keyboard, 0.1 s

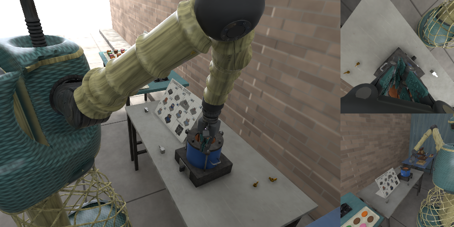R 179 627 709, 0 100 0, -82 0 58, 3. Base. Camera 892, 2 54 84, 100 -3 0

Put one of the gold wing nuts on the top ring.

> d4 f1 w8 q3 x3
